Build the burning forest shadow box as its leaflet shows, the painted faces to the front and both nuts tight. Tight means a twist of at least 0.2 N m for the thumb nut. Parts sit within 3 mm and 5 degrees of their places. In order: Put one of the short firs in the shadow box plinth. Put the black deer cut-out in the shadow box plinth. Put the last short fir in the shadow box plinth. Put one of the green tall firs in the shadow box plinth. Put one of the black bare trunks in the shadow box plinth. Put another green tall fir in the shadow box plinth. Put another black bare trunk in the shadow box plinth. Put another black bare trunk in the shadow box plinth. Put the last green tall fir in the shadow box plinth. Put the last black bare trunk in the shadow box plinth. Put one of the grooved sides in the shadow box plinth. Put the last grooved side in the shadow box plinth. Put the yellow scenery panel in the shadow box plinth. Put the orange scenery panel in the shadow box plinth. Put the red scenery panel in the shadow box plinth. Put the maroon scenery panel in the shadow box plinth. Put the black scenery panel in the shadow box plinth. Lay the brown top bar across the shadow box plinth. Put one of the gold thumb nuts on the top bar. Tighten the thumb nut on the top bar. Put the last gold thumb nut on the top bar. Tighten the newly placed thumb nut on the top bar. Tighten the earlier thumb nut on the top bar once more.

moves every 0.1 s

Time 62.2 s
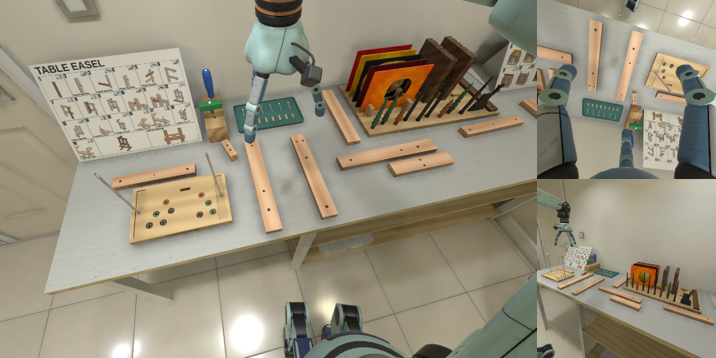C557 R504572335500600500400500505142t500418647i571541647m429541647e544510258

hold
R500498500
R500491500e500492500
R500483500e500483500
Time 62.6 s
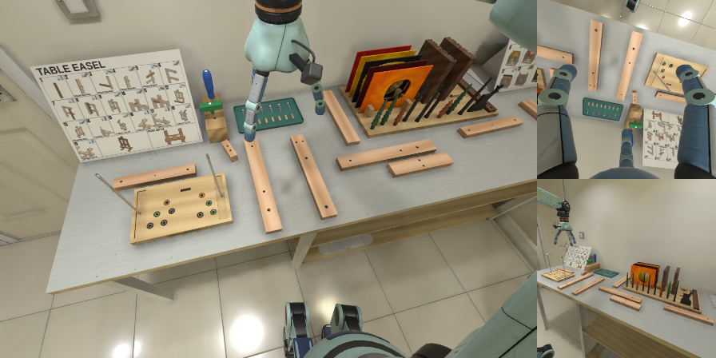C557 R504571335500600500400500505142t500418647i571541647m429541647e544510258

R500477501e500478499
R500473501e500478500
R500475501e500478500
R500478501e500477499
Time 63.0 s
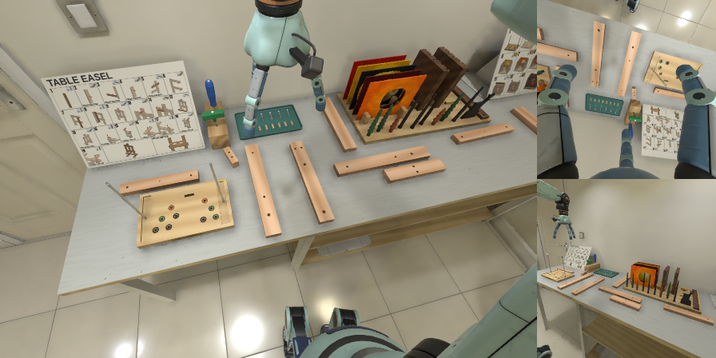C557 R504570336500600500400500506142t500418647i571541647m429541647e544511259

R500478501501500500500e500475499
R500478500e500475499
R500480500e500476500
R500482500e499476500
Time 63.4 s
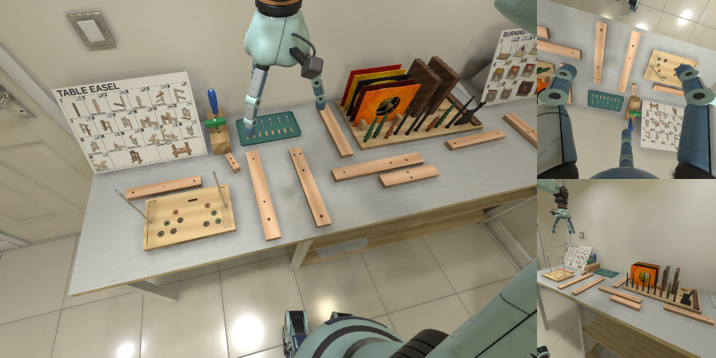C557 R504570337500600501400500505142t500418647i571541647m429541647e544509259

R500489500499500500500e499476500
R500497499
hold
hold
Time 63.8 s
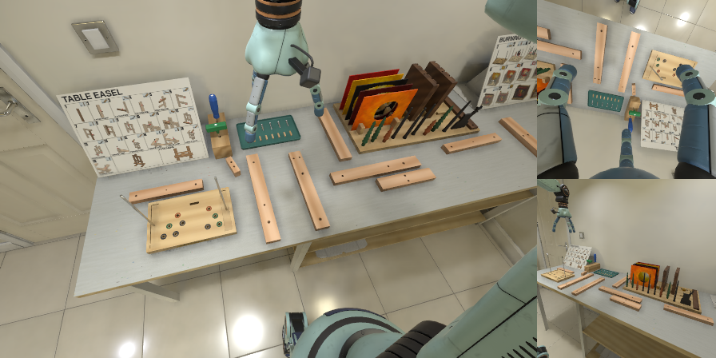C557 R504574336500600500400500506142t500418647i571541647m429541647e544508258

hold
hold
hold
B503496502
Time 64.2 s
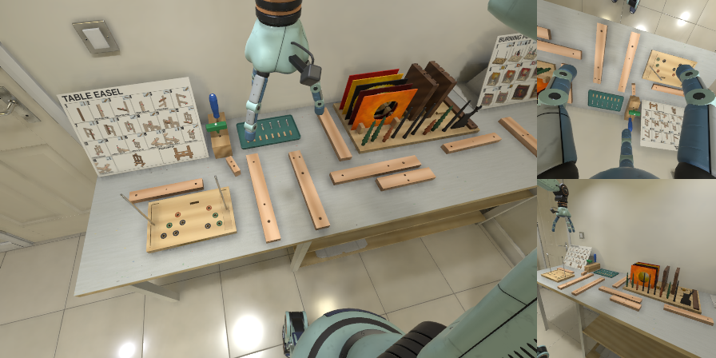C557 R504573337500600500400500506142t500418647i571541647m429541647e544508259

B507490506
B512482510
B517475513
B521470515
